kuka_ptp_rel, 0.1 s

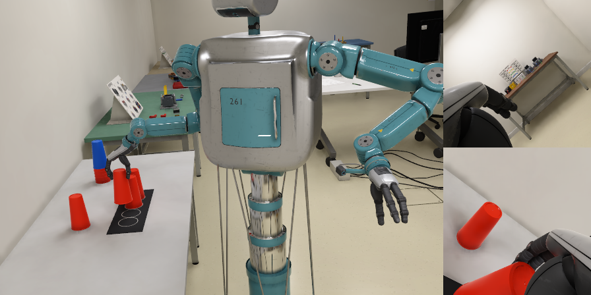R joints -36 -2 66 111 20 -57 24, 13 -608 178, 0 0 -100, 17 -98 0, 52, tips 15 11 124, 22 78 125, 4 77 126. L joints -1 79 -42 125 -25 -66 112, 401 435 293, 45 21 -87, -78 -37 -50, 96, tips 15 12 123, 21 -106 124, 4 -106 125. Torso joints 454. Base. Camera 1471 456 826, -88 -37 -30, -36 93 -7

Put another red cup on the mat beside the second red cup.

R: PTP_REL {A1 -1.33, A2 0.15, A3 -2.10, A4 -1.57, A5 -0.72, A6 2.69, A7 2.00}
R: GRIP(36.8)
L: PTP_REL {A1 0.07, A2 -0.03, A3 0.03, A4 -0.04, A5 0.09, A6 0.04, A7 -0.09}
